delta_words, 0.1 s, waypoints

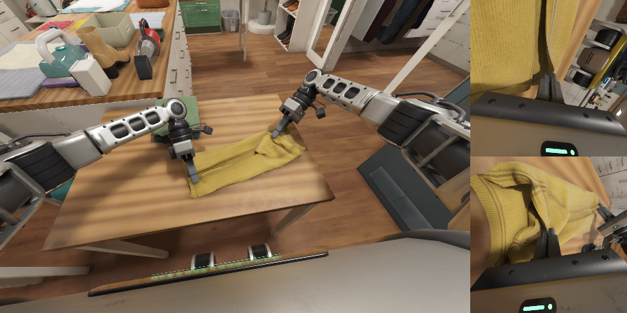R 149 424 396, -54 71 -45, -54 -71 -45, 2. L -124 438 224, 25 71 -66, 25 -71 -66, 2. Base. Head -8 55. Camera 1266, 0 82 57, 100 0 0

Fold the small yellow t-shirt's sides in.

R up 1 tipaway 1 ccw 1 tipleft 1 close 2 L right 0 close 2 B500500500 E502496
